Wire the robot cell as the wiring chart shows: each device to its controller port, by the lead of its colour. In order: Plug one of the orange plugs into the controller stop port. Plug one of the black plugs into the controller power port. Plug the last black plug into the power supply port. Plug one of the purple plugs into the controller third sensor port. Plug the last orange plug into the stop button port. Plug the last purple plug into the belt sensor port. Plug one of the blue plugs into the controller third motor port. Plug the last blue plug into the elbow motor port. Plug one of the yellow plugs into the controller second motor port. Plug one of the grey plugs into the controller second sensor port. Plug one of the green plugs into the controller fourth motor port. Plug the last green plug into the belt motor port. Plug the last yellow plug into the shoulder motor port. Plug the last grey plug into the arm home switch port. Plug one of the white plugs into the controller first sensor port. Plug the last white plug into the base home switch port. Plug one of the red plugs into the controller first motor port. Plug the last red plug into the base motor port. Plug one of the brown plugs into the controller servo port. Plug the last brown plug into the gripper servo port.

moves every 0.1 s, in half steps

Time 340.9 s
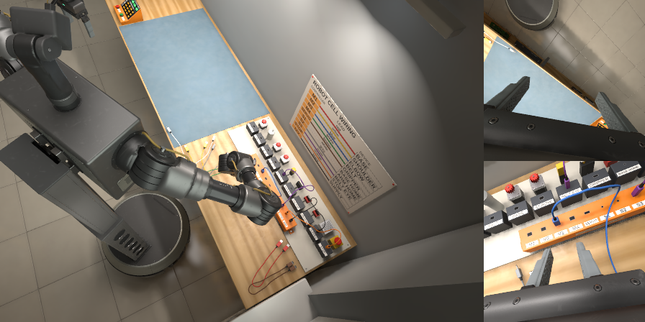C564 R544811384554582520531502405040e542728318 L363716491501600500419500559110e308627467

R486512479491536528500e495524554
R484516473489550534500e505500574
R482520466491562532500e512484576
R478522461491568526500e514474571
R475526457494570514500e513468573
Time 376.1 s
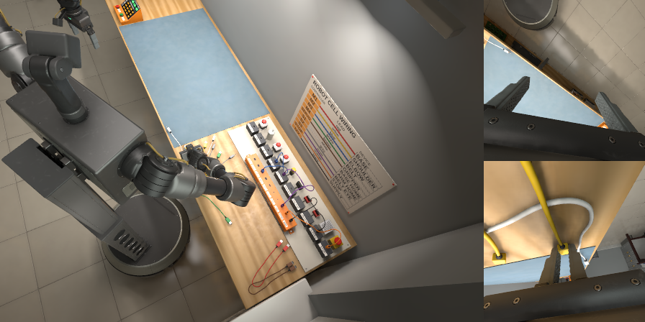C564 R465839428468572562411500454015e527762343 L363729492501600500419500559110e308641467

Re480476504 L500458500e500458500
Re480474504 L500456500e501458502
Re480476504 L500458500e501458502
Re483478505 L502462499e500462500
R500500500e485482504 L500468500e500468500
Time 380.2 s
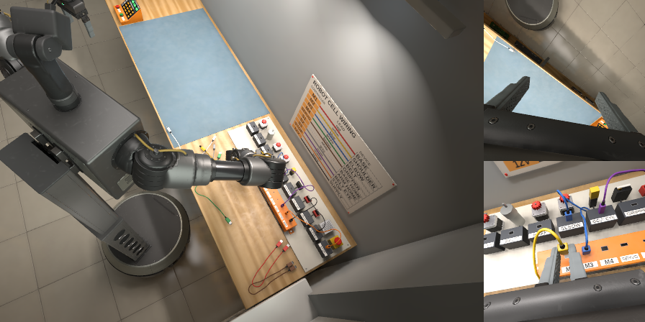C564 R558816403564569533545500411015e547717344 L363716492501600500419500559110e308628467

R503526503
R498512501
hold
R499502498
hold
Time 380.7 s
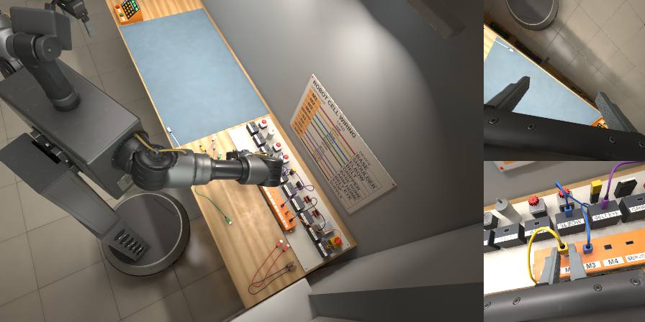C564 R558820403564569533545500411015e546719346 L363716492501600500419500559110e308628467

hold
hold
R499504502
R499510502
R499516502
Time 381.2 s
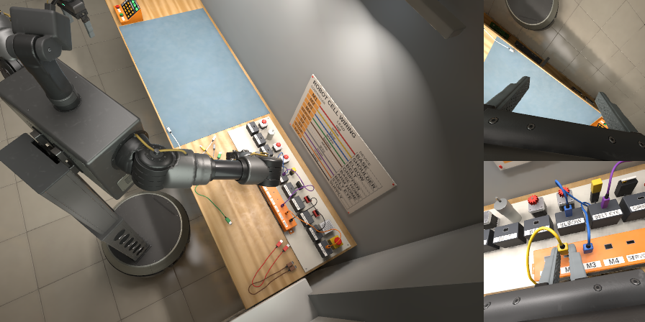C564 R558821403564569533545500411015e545720346 L363716491501600500419500559110e308628467

R500516500
R500514500
R500512500
hold
R500504500
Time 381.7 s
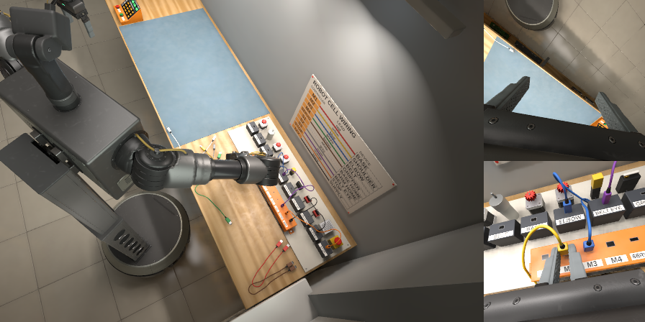C564 R558824403564569532545500411015e544722347 L363716491501600500419500559110e308628467

hold
hold
R500512500
R500522500
R500528500e489524497
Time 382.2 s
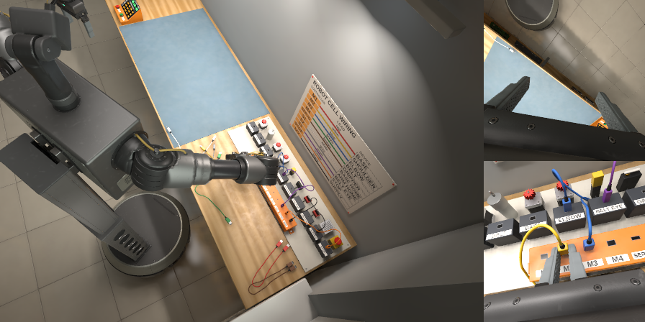C564 R558825403565569532545500411015e543723348 L363716491501600500419500559110e308628467

R500528500e490524493
hold
hold
R500508500
R500500500
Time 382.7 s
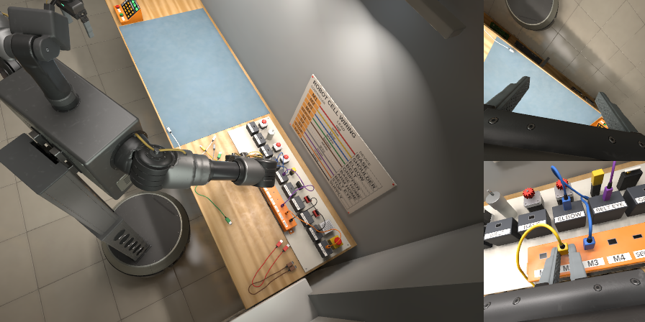C564 R558827403565568533545500411015e542725347 L363716491501600500419500559110e308628467

R500496500
hold
hold
R500496500
hold
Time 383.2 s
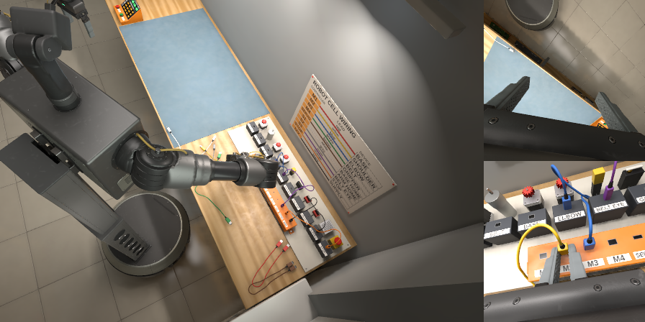C564 R558826403564570532545500411015e543724346 L363716492501600500419500559110e308628467

hold
R500508500
R500518500
R500520500
hold
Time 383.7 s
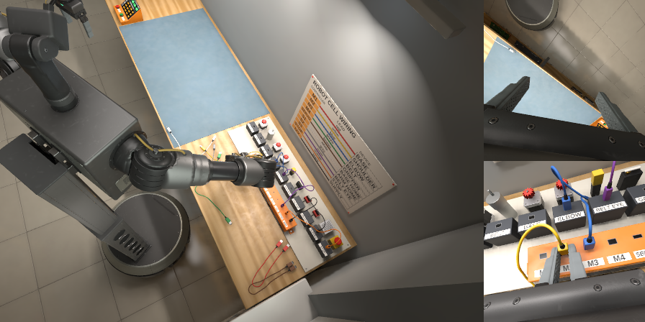C564 R558827403566568533545500411015e542725347 L362716491501600500419500559110e308627467

R500510500
R500502500
R500500500
hold
hold
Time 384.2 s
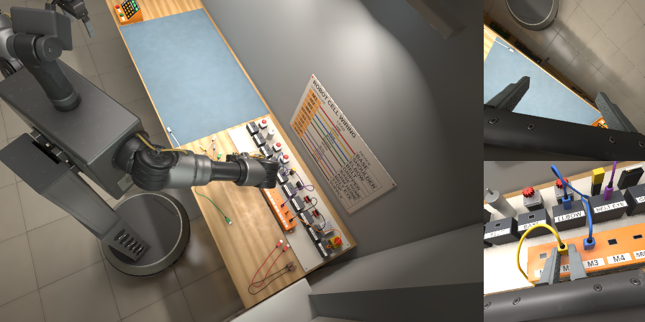C564 R558826403564569533545500411015e543724346 L363716491501600500419500559110e308628467

hold
hold
R500500500500500500510
R500500500500500500509
hold
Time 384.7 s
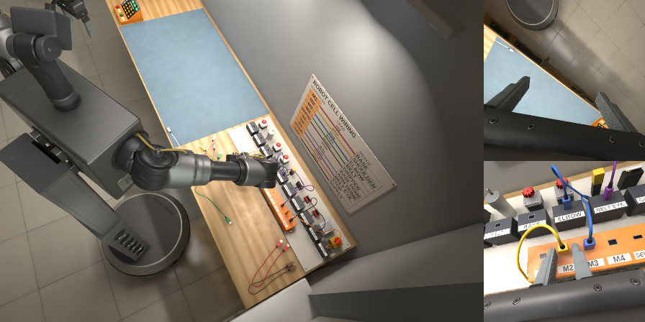C564 R558826404564569532545500411024e543724346 L363716491501600500419500559110e308628467

hold
R495494497
R490484495
R473460485
R448436473
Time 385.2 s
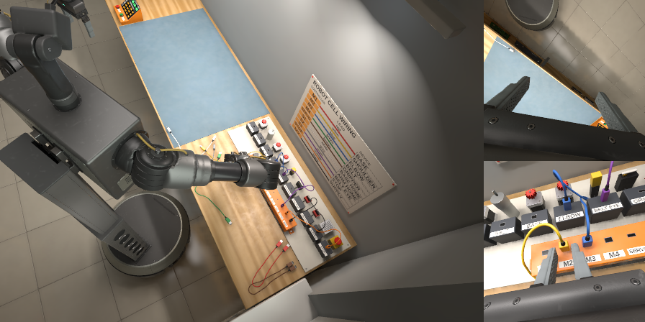C564 R554822402564569532545500411024e544723345 L363716492501600500419500559110e308628467

R429424464499496502516
R423432464497490503500
R426456482495478506500
R433486507492464509500e511460530
R436508537490448509500e504472541
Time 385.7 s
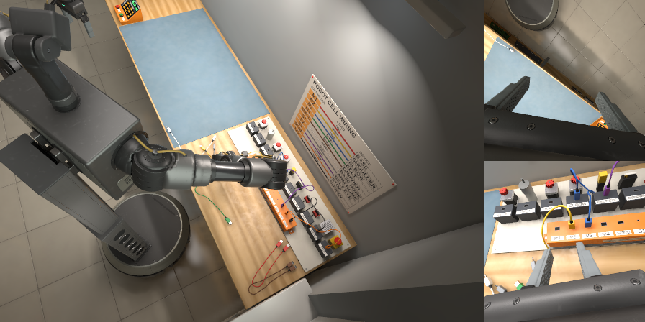C564 R537811398555573540560499420040e548714342 L363716491501600500419500559110e308628467

R426524559491434511500e496496530
R407530579494426508500e487526520
R390534595502422506500e478554511
R384536601507422502500e469572507
R390536595512428499500e466574504
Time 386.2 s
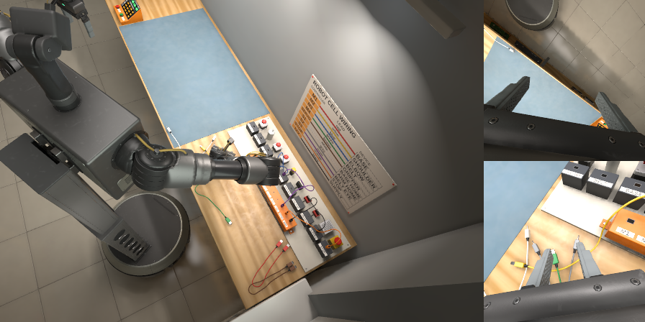C564 R514818418520576562595501468040e544721347 L363716491501600500419500559110e308628467

R407538581514438498500e463574502
R430542560516454497500e463564509
R452542541512468497500e467548516
R473534520508482498500
R490522509504492499500
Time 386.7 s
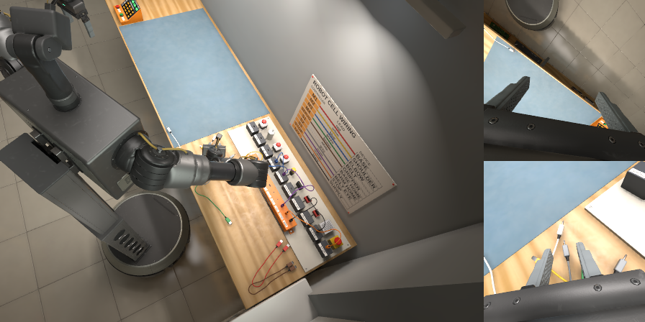C564 R501827430502570572600500498040e537734350 L363716492501600500419500559110e308628467

R496510501
hold
hold
hold
R501508504500500500483
R501516510
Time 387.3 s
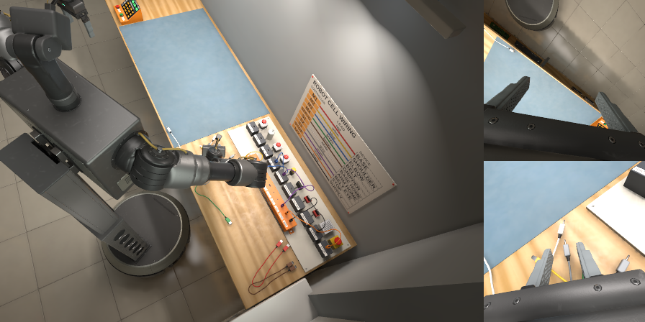C564 R501828430502569572600499498040e536735350 L363716491501600500419500559110e308628467

R500528515
R501534516
R500538515499498502500
R501536510
R500530506
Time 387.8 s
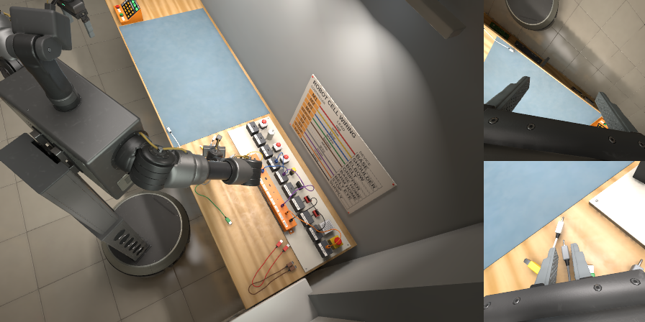C564 R501836433500570572600500499023e531740353 L363716492501600500419500559110e308628467

R499524502
R499514502
hold
hold
R501500498500500500477
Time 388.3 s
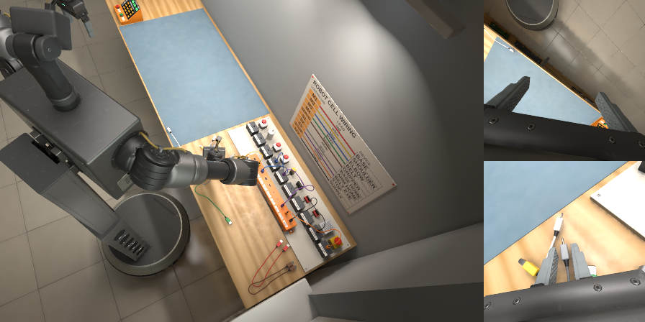C564 R501839434500570572600501499023e529742354 L363716492501600500419500559110e308628467

hold
hold
R500498500
hold
hold
hold
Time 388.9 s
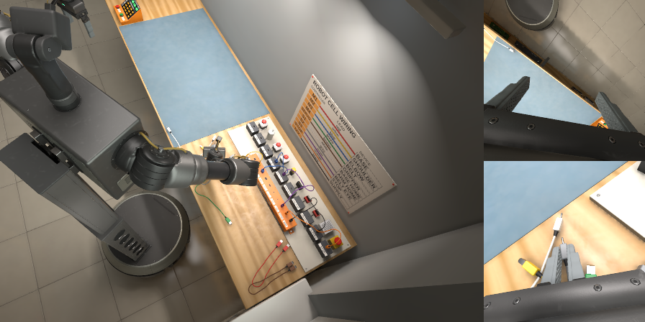C564 R501839434500570572600501499011e529742354 L363716492501600500419500559110e308628467

R500494500
R500488500
R499476498
R497464497500502500500
R495448491500510506500
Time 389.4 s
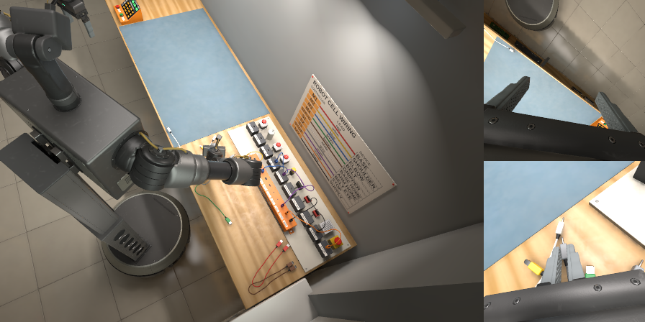C564 R500834433501570572600501498011e532740353 L363716492501600500419500559110e308628467

R493436483498518513500e532466480
R492424471497532524500e534464467
R491420461497544532500e533468455
R489420447498560542500e526478440
R490428436497568547500
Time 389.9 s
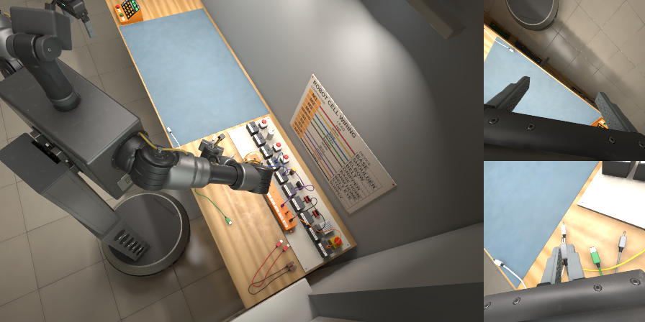C564 R498816425507573568590524465011e539732344 L363716492501600500419500559110e308628467

R492438423498574551500
R498444415502578549500
R505456409504578549500
R512462405506580548500e495508412
R520470405509580545500e489510412
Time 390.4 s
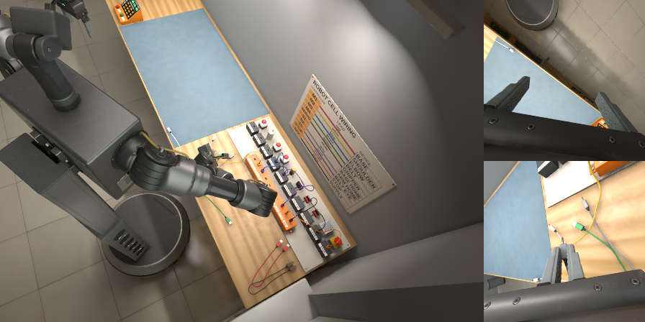C564 R499804404518577562537553423011e541732324 L363716491501600500419500559110e308628467

R528476404510580543500
R541484405512582542500
R552490408516582539500
R562496413518582539500
R570500417519582536500
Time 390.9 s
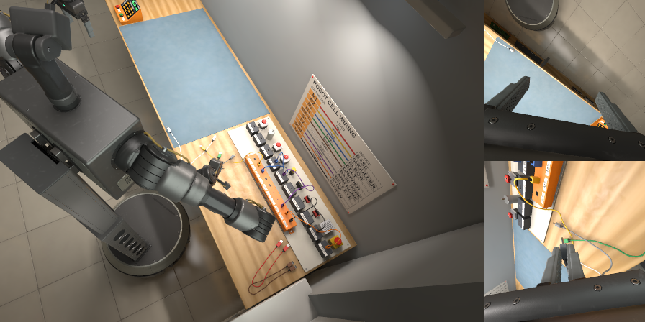C564 R508800384530578555471562427011e538731304 L363716491501600500419500559110e308628467

R576504424523582535500e514448448
R577508428525582534500
R580510433527580534500
R580512433528580531500
R583514434532580530500
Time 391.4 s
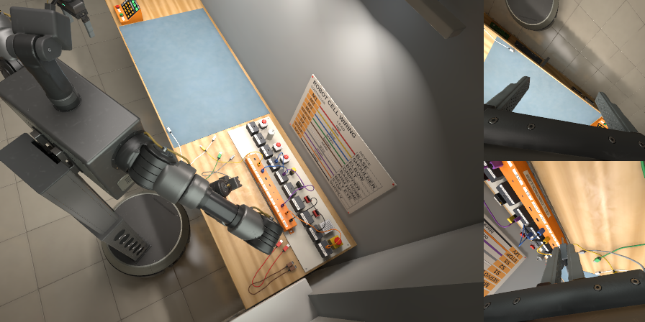C564 R529803365543578546417554485011e540718292 L363716492501600500419500559110e308628467

R584516438533580528500
R590518443535580527500
R589520449537580527500
R594520458541580526500
R597518468542578523500
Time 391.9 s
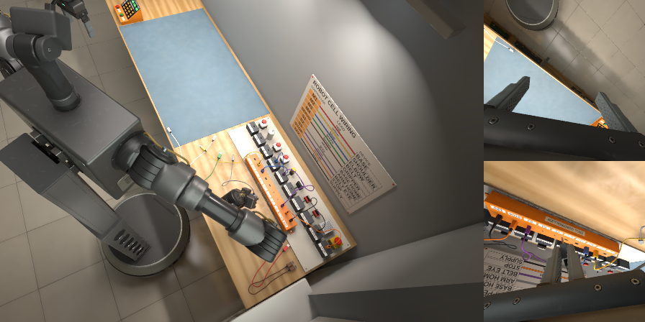C564 R550807353554575538421530554011e540710286 L363716491501600500419500559110e308628467

R599516483543572519500
R601516497540566515500e509498516
R598514515533552513500e512502526
R593514525524540510500
R576520532514524506500
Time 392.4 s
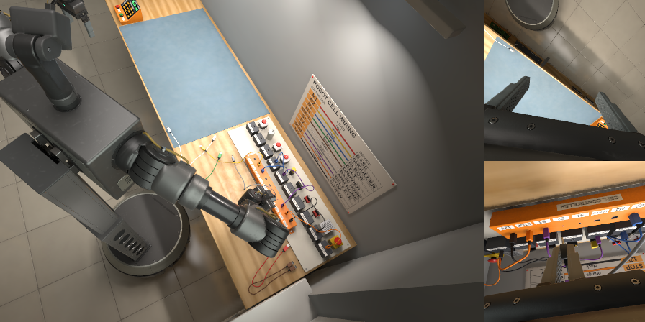C564 R573811355562572532452502588011e542710290 L363716491501600500419500559110e308628467

R559528531
R537536520502504501500
R517536510
R505532503
R502520499
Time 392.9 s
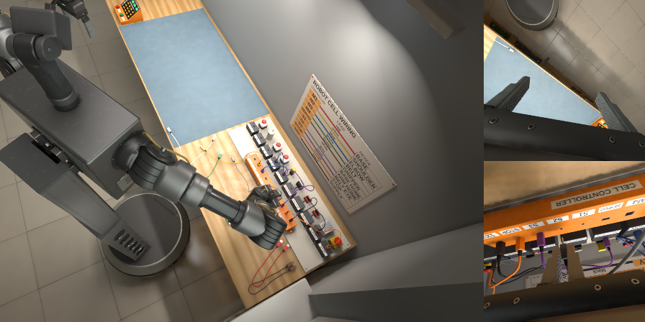C564 R580818359562572531455500589011e542716296 L363716491501600500419500559110e308628467

R500510500
hold
R498500501
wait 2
R500506500
R498510501
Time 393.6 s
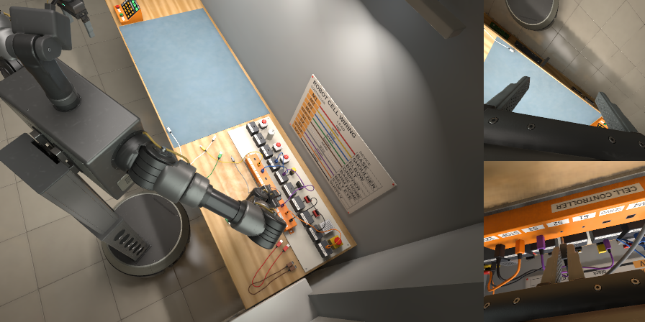C564 R580820359562572531455500589011e542717297 L363716491501600500419500559110e308628467

R499514502
R500516500
R500516500
R499512498
R500508500
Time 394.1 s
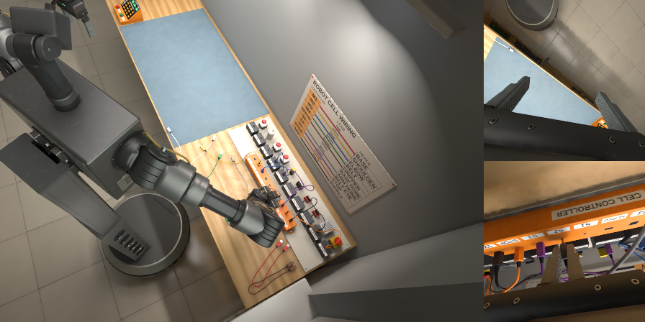C564 R580823359562572531455500589011e541720298 L363716491501600500419500559110e308628467

hold
hold
hold
R500512500
R500522500
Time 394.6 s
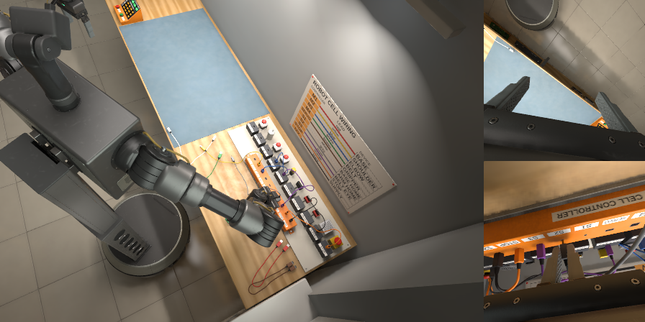C564 R580824359562572531455500589011e541720299 L363716491501600500419500559110e308628467

R500530500
R500530500
R500528500
R500520500e501506510
R500510500
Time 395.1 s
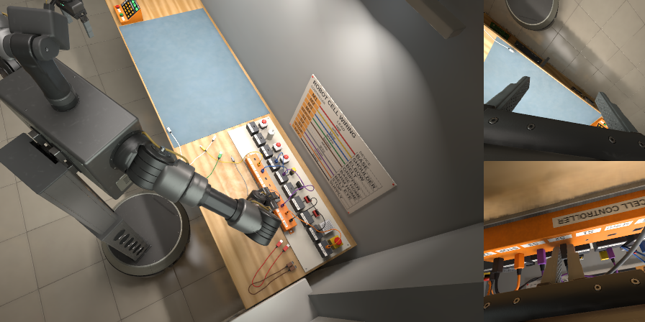C564 R580826359563571532455500589011e541723300 L362716491501600500419501559110e308628467

R500502500
R500498500
R500496500501500502500
hold
hold
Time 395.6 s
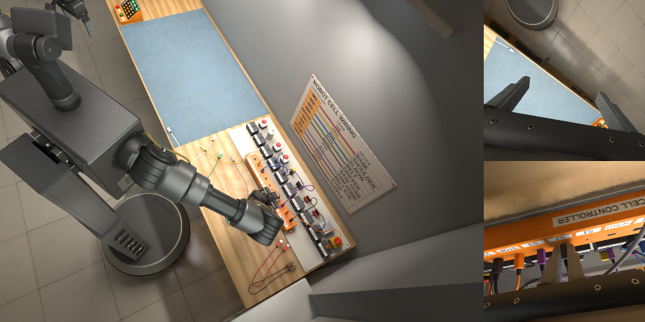C564 R580826359562572532455500589011e541722300 L363716491501600500419500559110e308628467

hold
hold
R498496501500500500513
hold
hold
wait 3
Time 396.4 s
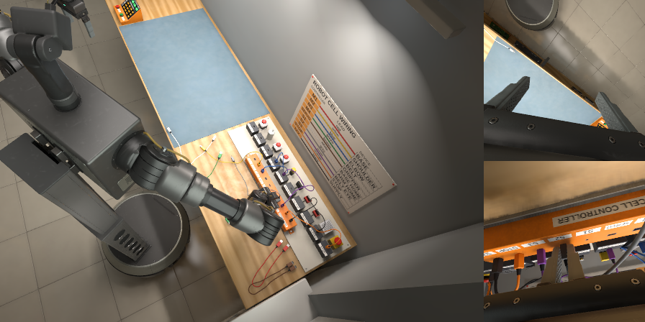C564 R580826359562572531455500589011e541721300 L363716491500600500419500559110e308628467

hold
hold
R499498498
R494488495
R483474490
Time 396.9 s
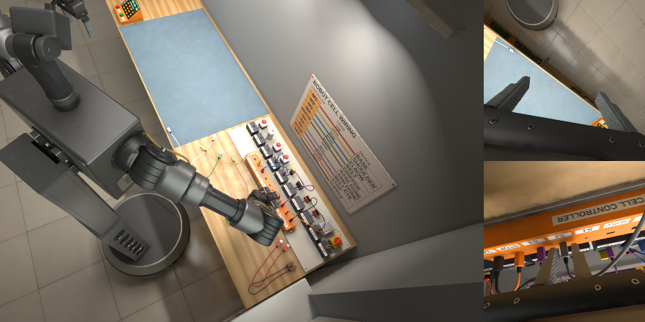C564 R580825359562572531455500589024e541721299 L363716492501600500419500559110e308628467

R456448479
R434428467500498500516
R423430464500496500500
R425446472500494500500
R434474496498488501500
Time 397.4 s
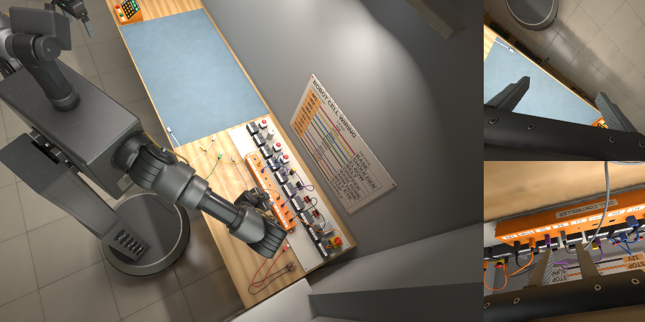C564 R568812353561572532454500589037e541711289 L363716491501600500419500559110e308628467

R445496524499482502500
R442512557497476503500e503526526
R432516580499474502500e505538540
R415518602499472502500e504554555
R402522614499472502500e497568568
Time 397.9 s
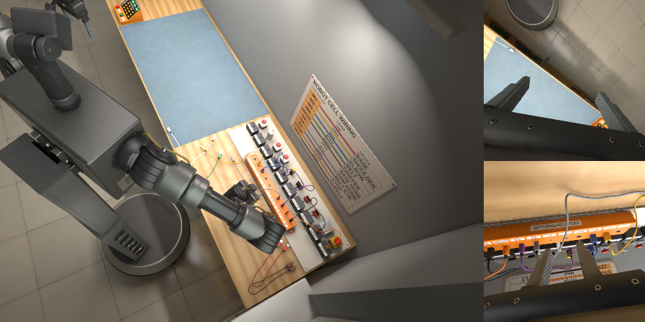C564 R550813366553574542438500578040e541717294 L363716491500600500419500559110e308628467

R394522623499472502500e492576579
R391524628500472500500e487578589
R392522629502472499500e480578595
R391522628502472499500e475574599
R397522620502472499500e471566594
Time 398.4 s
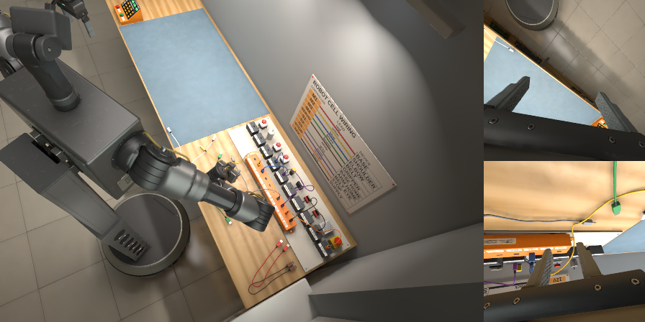C564 R527818393543574552423500564040e538735315 L363716491501600500419500559110e308628467

R403520612502472499500e469556588
R423516591503476497500e472542575
R438514572504482499500e474532562
R459514545502488499500
R475510528502492499500
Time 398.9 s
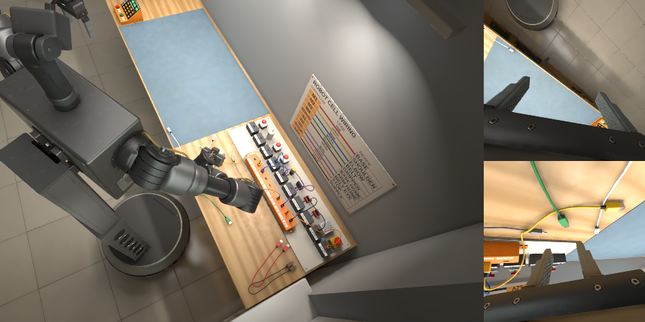C564 R507822416533572561412500547040e531745332 L363716492501600500419500559110e308628467

R487506514
hold
hold
hold
R500510487500494500475
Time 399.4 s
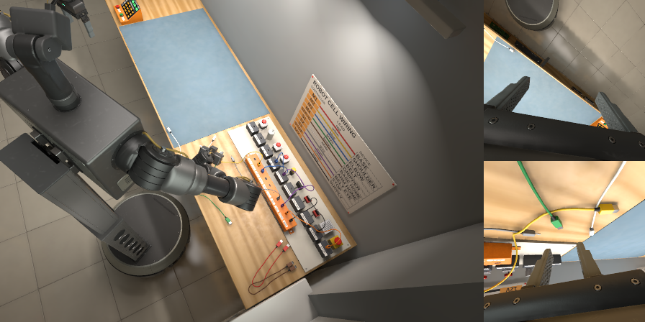C564 R505823418532572562411500545040e530746334 L363716491501600500419500559110e308628467

R499522475500488500500
R499536461500482500500
R498540457501480502500
R499536461501482502500
R498526471500486500500
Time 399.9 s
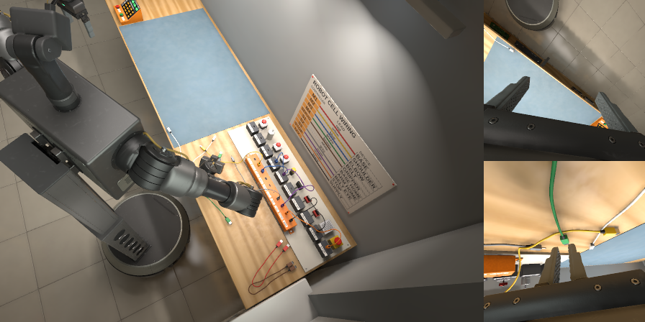C564 R505831410522572566405500533015e531746328 L363716491501600500419500559110e308628467

R500518485
R501514496
R500516500
R498520501e495506512
R500524500
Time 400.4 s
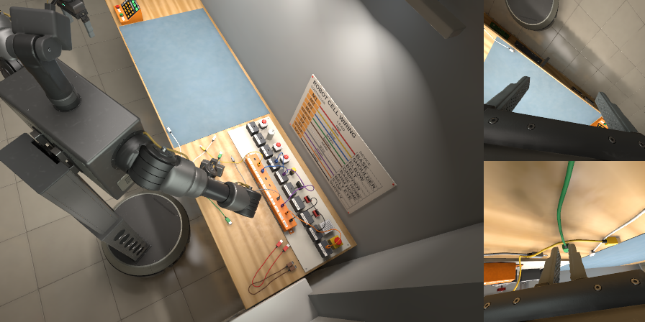C564 R505835409521572566405500531015e530747327 L363716491501600500419500559110e308628467

R500524500
R500520500
R500514500500500500523
hold
hold
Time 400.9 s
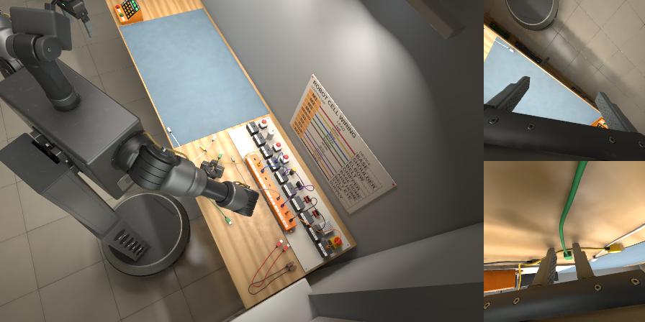C564 R505839409521572566405500531035e528749329 L363716492501600500419500559110e308628467

R500500500
R500500500500500500484
hold
hold
hold
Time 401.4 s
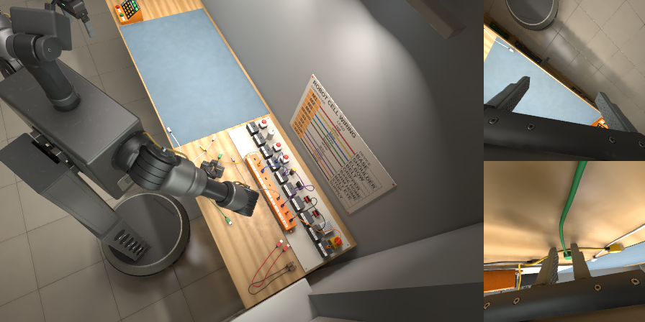C564 R505839409521572566405500531022e528749329 L363716492501600500419500559110e308628467

R500500500
R501500504
R504500513
R512500534
R517500551
R520500561
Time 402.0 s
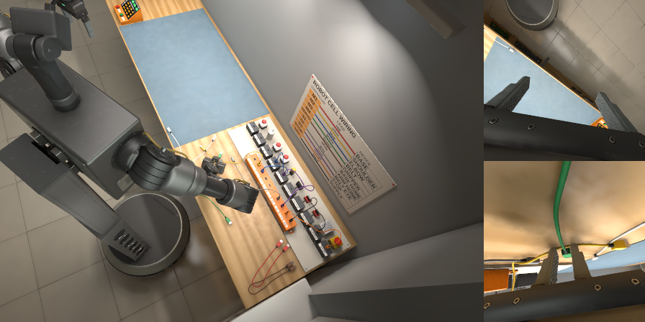C564 R507839414521572566405500531022e528749332 L363716491501600500419500559110e308628467

R518498555
Re503494524
R502498508
hold
hold
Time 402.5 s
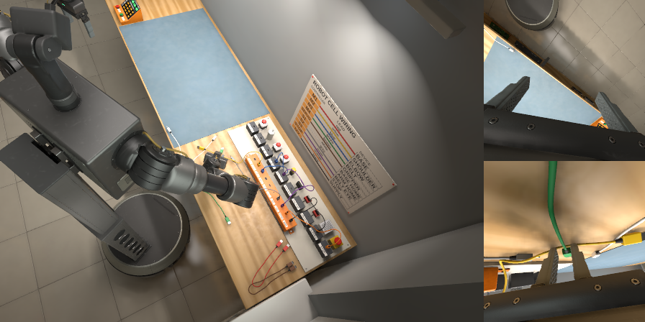C564 R509839421521572566405500531022e528748337 L363716491501600500419500559110e308628467

hold
R499500498498500501478
hold
R500500500
hold
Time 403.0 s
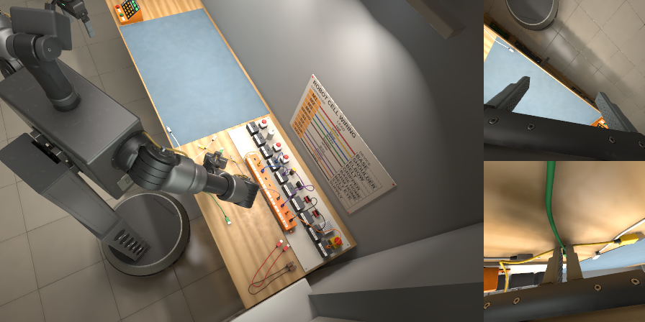C564 R509839421521572566405500531008e528748337 L363716492501600500419500559110e308628467

hold
hold
hold
hold
R500500500500500500522
hold
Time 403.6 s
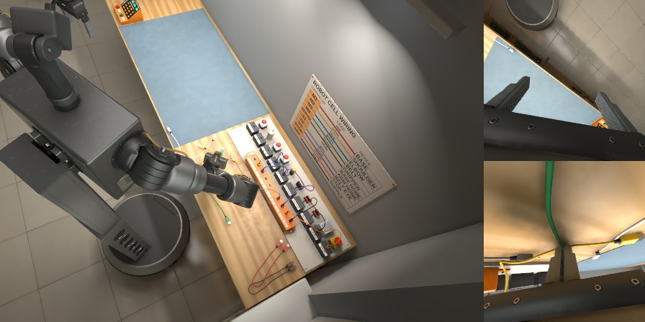C564 R509839421521572566405500531002e528748337 L363716492501600500419500559110e308628467

hold
hold
hold
hold
R500494500
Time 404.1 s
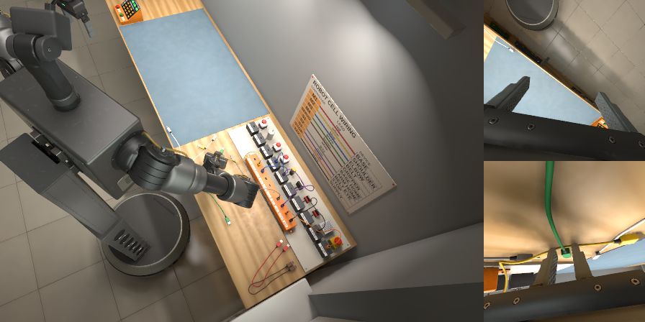C564 R509839421521572566405500531024e528748337 L363716492501600500419500559110e308628467

R499484498
R499468496
R498456494
R498448492
R497444488
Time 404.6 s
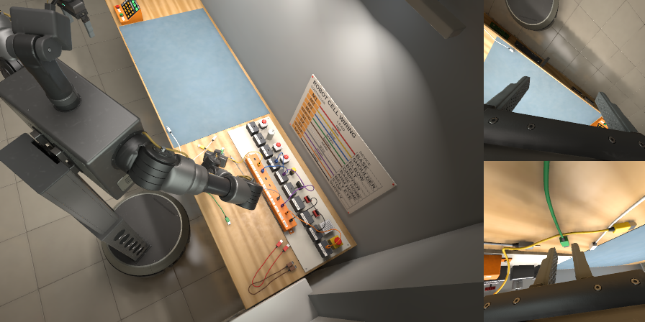C564 R509831420521572566405500531024e532745334 L363716492501600500419500559110e308628467

R496450487502500499516e522474483
R494460487
R497474490
R498486494
hold
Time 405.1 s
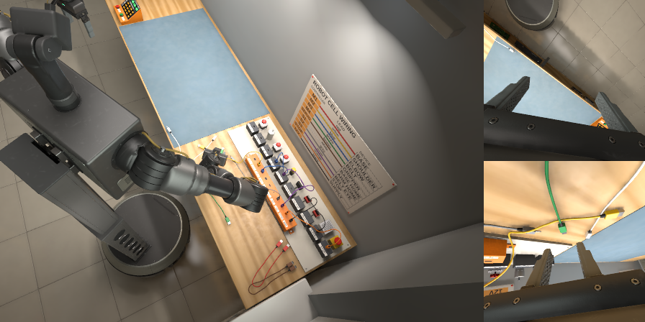C564 R508823417521572566405500531040e535741331 L363716491501600500419500559110e308628467

R500500500
hold
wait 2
R504510515498498501487
R511520530
R514526542
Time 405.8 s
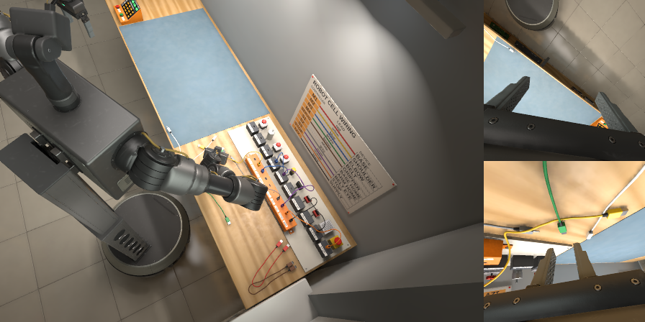C564 R509825420521572566405500530031e535741333 L363716491501600500419500559110e308628467

R511528536
R508524527
R505522517
R503526510
R502534508
